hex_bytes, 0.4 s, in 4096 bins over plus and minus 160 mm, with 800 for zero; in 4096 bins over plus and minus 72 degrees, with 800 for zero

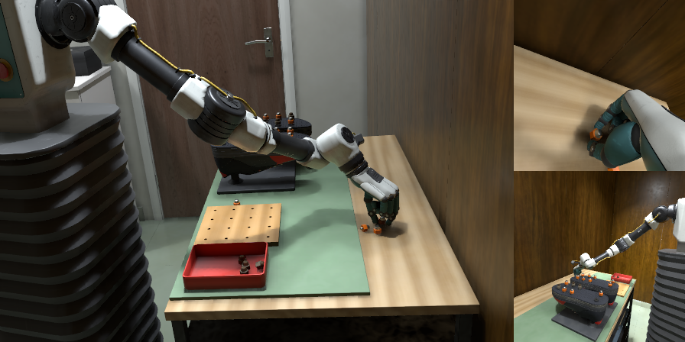R 250 623 1132, 0 100 0, 87 0 -49, 7, tips 15 31 124, 15 63 126, 6 43 74, -10 40 66, -21 39 59. Base. Camera 1439, -3 38 92, 100 9 0

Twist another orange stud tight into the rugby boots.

82B7E77018027FE7DDFFF8158767DF8197827D78018007DE8008007E68038007E5800800800
